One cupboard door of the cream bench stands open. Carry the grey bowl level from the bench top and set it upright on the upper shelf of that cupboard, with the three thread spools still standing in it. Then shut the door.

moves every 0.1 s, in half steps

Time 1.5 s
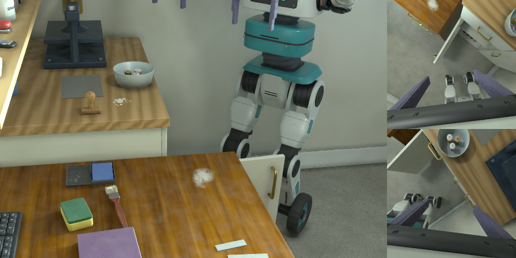C527 R481613745498600498416499554128e484559817 L555611667499600501416499554128e628565653

R500500500500500500460
R495506495496502501460
R486516486491502505460
R474532473485504508460
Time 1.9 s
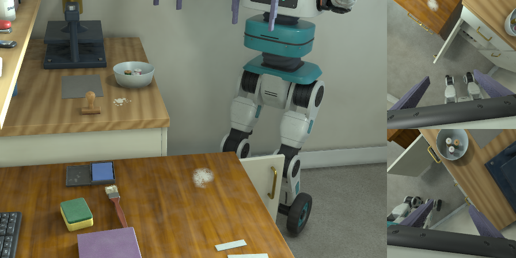C527 R479616743496600494416500555092e484560818 L555611667499600501416499554128e628565653

R462548459476508512460
R455558452469510513460
R454558448465510515460
R450558447465510515480
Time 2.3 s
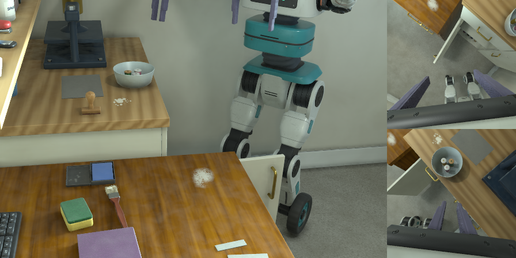C527 R470628732485595472420505560029e480572822 L555611667499600501416499554128e628565653

R446558449467510517500
R446558449467510517500
R448556449465510515500
R449554451465510515500
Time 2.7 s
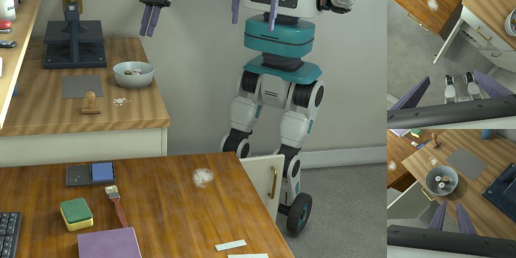C527 R459641721473583452424513564029e478591826 L555611667499600501416499554128e628565653

R448554449467512517500
R448552447467512517500
R450550449467512517500
R460542459471508514500e489446482
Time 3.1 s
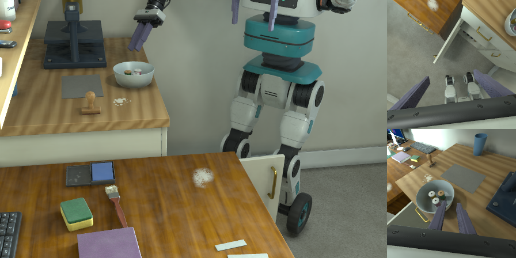C527 R448653710460566437428519566029e478595826 L555611667499600501416499554128e628565653

R474530471480504509500
R487520482489502504500
hold
R498500498498500502500
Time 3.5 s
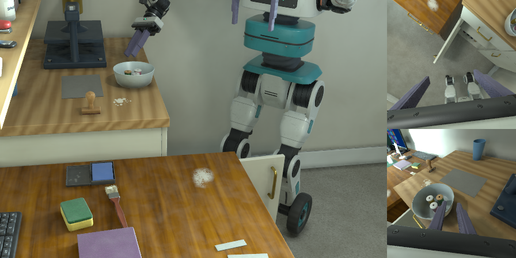C527 R445656707457560433428522566029e477589822 L555611667499600501416499554128e628564653

hold
hold
hold
R500500502
R495498505500502500500
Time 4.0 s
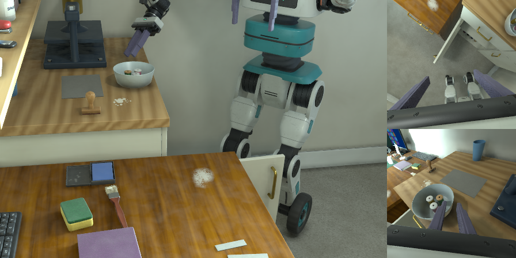C527 R445656707457560432428522566029e477590823 L555611667499600501416499554128e628564653

R486498510500504502500
R481498515500506502500
R481498517500506502500
R484500514e510540516
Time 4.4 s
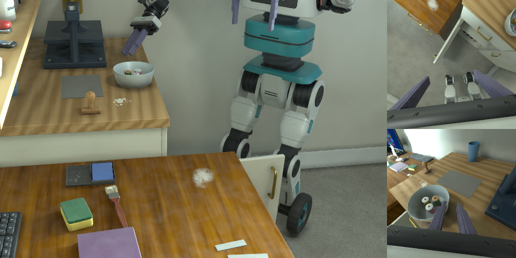C527 R442655709454559434430521568029e478596826 L555611667499600501416499554128e628564653

R489504506500502500500e507544509 Le500500500
R499506496
R508504485500498498500
R515506482500496498500
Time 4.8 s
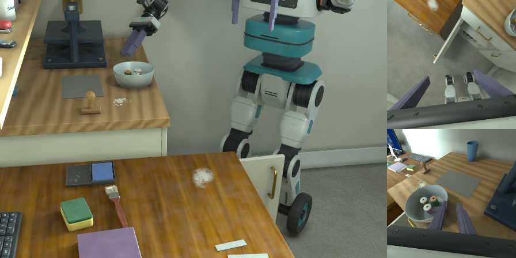C527 R441656709454560434430522568029e479605827 L555611667499600501416499554128e628565653

R515506480500494498500
R513504482500494500500
R508500489
hold
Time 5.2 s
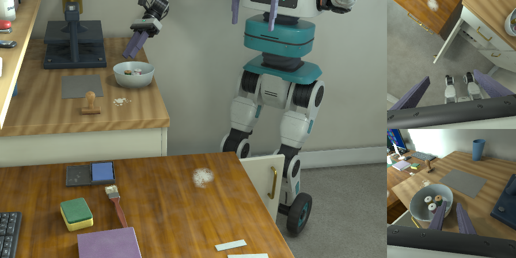C527 R444657706456560433428522566029e480612825 L555611667499600501416499554128e628564653

hold
R493508491
R487518480
R479530466
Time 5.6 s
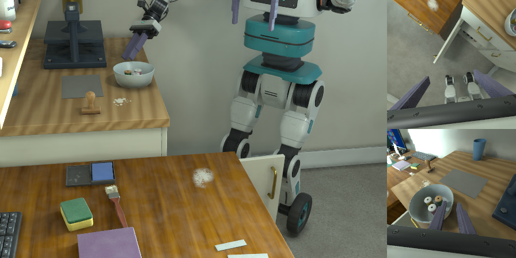C527 R443659703457560433428522566029e480617822 L555611667499600501416499554128e628564653

R475536457500500498500
R476534458
R481528467
R486522475
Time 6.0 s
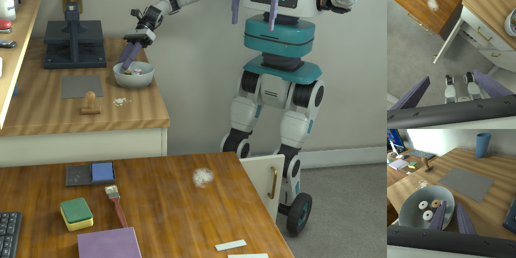C527 R438666695457560433428522566029e480628813 L555611667499600501416499554128e628564653

R489518482
R493510491
hold
R500500500
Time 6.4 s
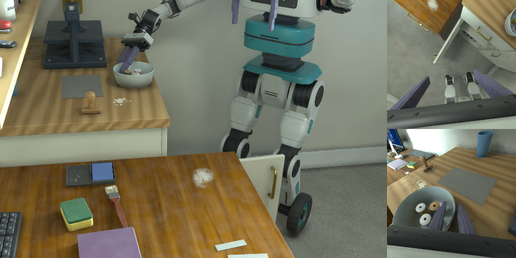C527 R436668692457560433428522566029e480631810 L555611667499600501416499554128e628564653

R500500500500500500471
hold
hold
hold
hold
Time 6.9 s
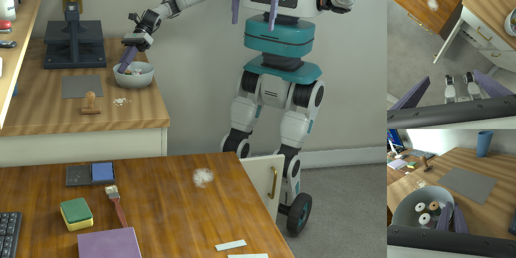C527 R436669692457560433428522566009e480631810 L555611667499600501416499554128e628565653

R500500500
hold
R500494500
R500486500
R500472500
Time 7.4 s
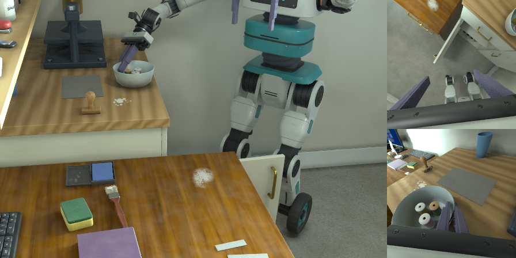C527 R436667692457560433428522566009e480630810 L555611667499600501416499554128e628564653

R500466500
R500470500
R500480500
hold
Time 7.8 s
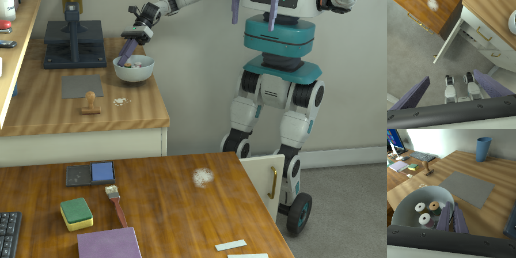C527 R436661692457560433428522566009e479628810 L555611667499600501416499554128e628564653

R500496500
hold
hold
R513498496
R530498493
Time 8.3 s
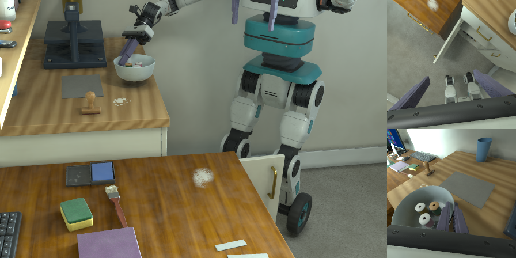C527 R438661692457560433428522566009e479628810 L555611667499600501416499554128e628564653

R557500487500502500500e510524489
R578500480
R591500476
R598500473
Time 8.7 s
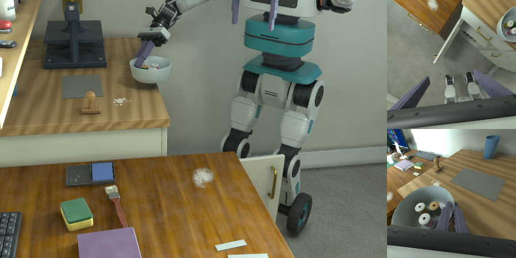C527 R455661688456560433429522567009e481634806 L555611667499600501416499554128e628564653

R599500476498502500500
R595498477
R582498481e520540455
R570500483
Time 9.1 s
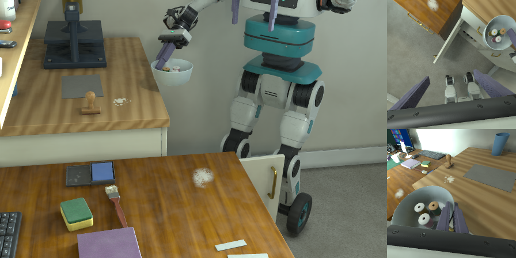C527 R474661684455560434430522567009e485643797 L555611667499600501416499554128e628565653

R566500482e492496462
R564500482e456440460
R555506485500500498500e440410456
R549510486500502498500e450408449
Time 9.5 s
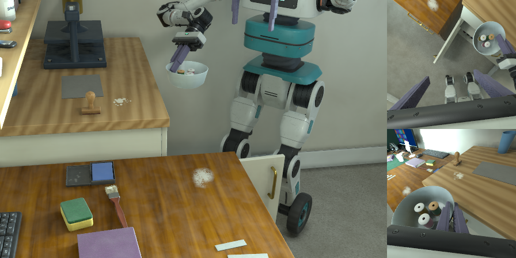C527 R488662680454559434430522568009e479635788 L555611667499600501416499554128e628565653

R549510486e465420440
R552516478500502498500e478426423
R551528474503504496500e492436410
R546532467502506498500e507454406
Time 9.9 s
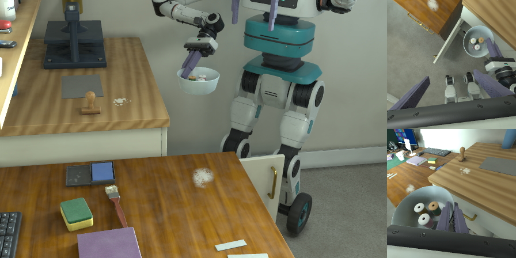C527 R498666675452560435432522570009e474619772 L555611667499600501416499554128e628565653

R543540460500508498500e522476404
R538548453500510500500e533494408
R523542461500508500500
R512528474500504498500e520504465
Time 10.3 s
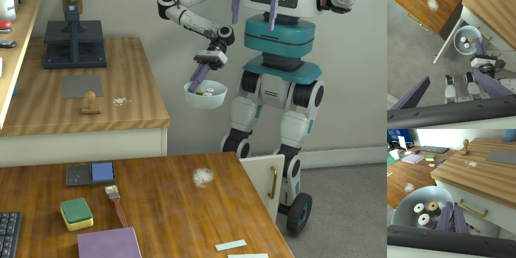C527 R505675666448560439437521575009e480617753 L555611667499600501416499554128e628564653

R504514488
hold
R500500500
R500500502498502500500
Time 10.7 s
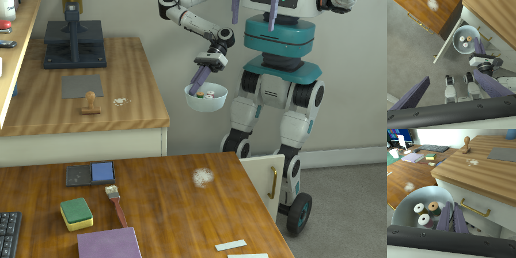C527 R505676665448560439437522575009e481617751 L555611667499600501416499554128e628565653

hold
R502500500500500500500
hold
R500504500 L500506500
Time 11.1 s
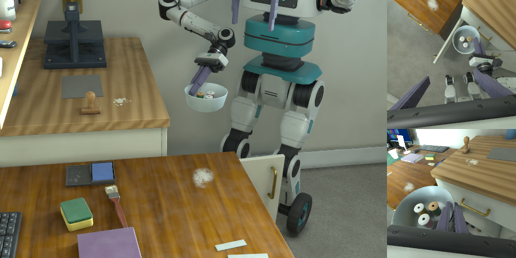C527 R505676665448560439438522575009e481617751 L555611667499600501416499554128e628565653

R498514500e500512500 L500516500e500516500
R500528500e498526500 L500528500e500530500
R500538500e500538500 L500538500e500538500
R500544500e502544500 L500546500e500542498
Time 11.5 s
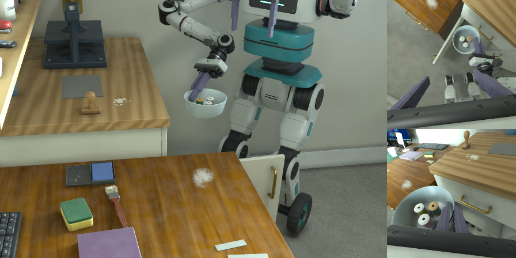C527 R505683665448560439438522575009e481622751 L555618667499600501416499554128e628570653

R500546500e502544500 L500548500e500544498
R500544500e500542500 L500546500e500542498
R500538500e500538500 L500538500e500538500
R502538500e500538500 L500538500e500538500
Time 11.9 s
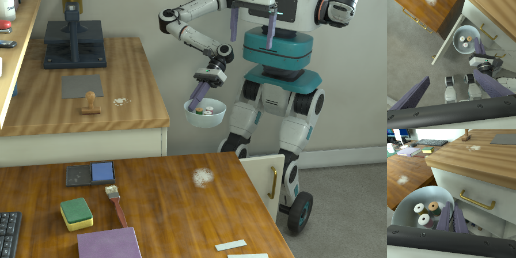C527 R505693665448560439438522575009e481631751 L555628667499600501416499554128e628579653

R500536500e500538500 L500536502e500538500
R500538500e500540500 L500540500e500540500
R500536500e500540500 L500538500e500540500
R500538500e500540500 L500538500e500540500
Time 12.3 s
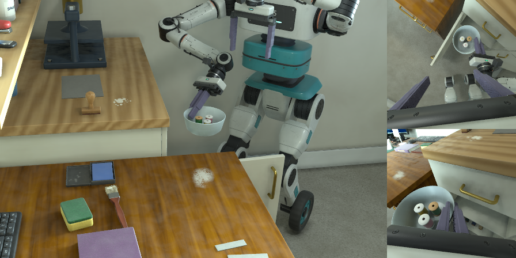C527 R505701665448560439438522575009e481640751 L555636667499600501416499554128e628588653

R500540500e500540500 L500540500e500540500
R500540500e500540500 L500540500e500540500
R500538500e500540500 L500538500e500538500
R500536500e500538500 L500536500e500538500
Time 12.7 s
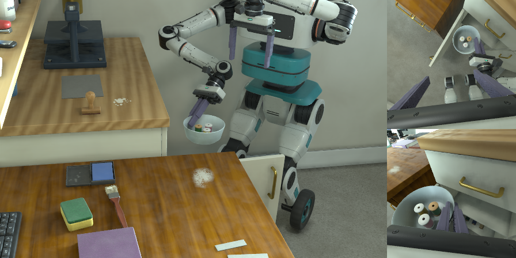C527 R505710665448560439438522575009e481649751 L555645667499600501416499554128e628597653

R500536500e500538500 L500538500e500538500
R500536500e500538500 L500538500e500538500
R500538500e500540500 L502538502e500538500
R500534500e498538500 L502534502e500536502
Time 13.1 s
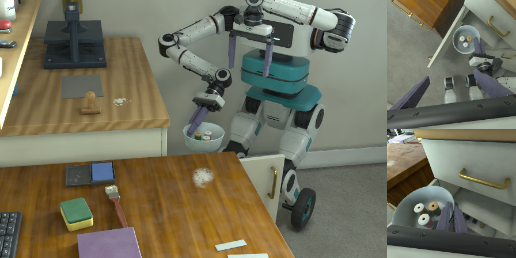C527 R505717665448560439438522575009e481657751 L555652667499600501416499554128e628605653

R500524500e498532500 L500524500e499532504
R500510500 L500512498
L500502500
hold
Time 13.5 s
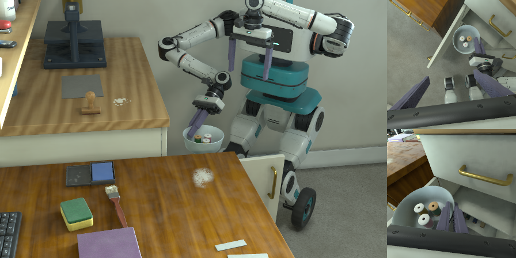C527 R505720665448560439438522575009e481661751 L555655667499600501416498554128e628609653

hold
hold
R502514502e501494494
R500532502e505484485
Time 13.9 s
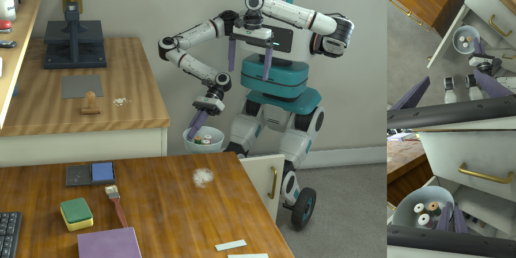C527 R505723665448560439438522575009e481661751 L555656667499600501416499554128e628609653

R498560500e511474469
R494582501500502500500e520468455
R478592511500508500500e525478456
R461588516500512498500e524494465
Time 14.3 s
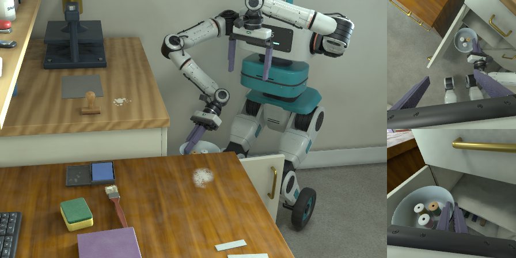C527 R502740666445559441441522577009e485656742 L555655667499600501416499554128e628609653

R444582523500518498500e515512484
R428576529500524498500
R419566535500526498500e500532512
R411556538500528498500
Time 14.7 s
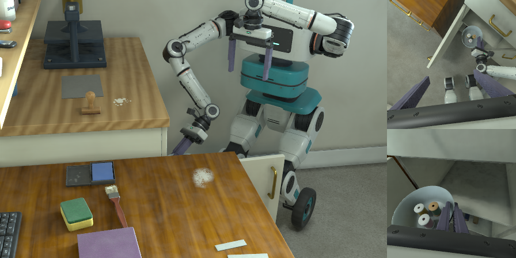C527 R485756672436560452455522587009e487661741 L555656667499600501416499554128e628609653

R407552538500528500500
R406552539500530500500
R411552538498528500500
R411552536498528500500
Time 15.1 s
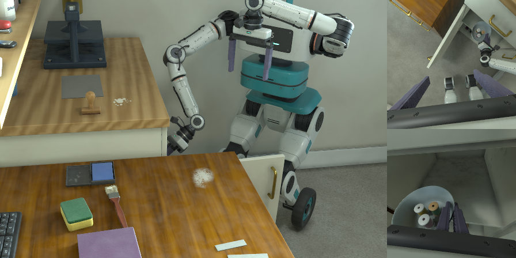C527 R465768680427559467475522594009e487668745 L555655667499600501416499554128e628609653

R413552535500528500500
R416552533500528498500
R424546530500524498500
R435538524498520500500
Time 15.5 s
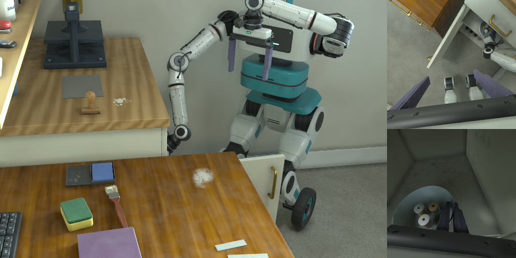C527 R447778687422560483495522597009e491676746 L555655667499600501416499554128e628609653

R449530514498514500500
R461526506500508500500
R470522499
R478522496
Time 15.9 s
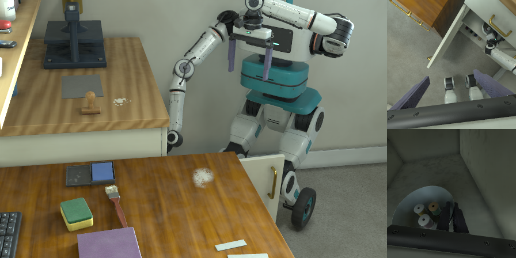C527 R438784688421560487501522598009e497683745 L555656667499600501416499554128e628609653

R488518496
R498514500
R502508500
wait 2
R502504500500500500518
hold
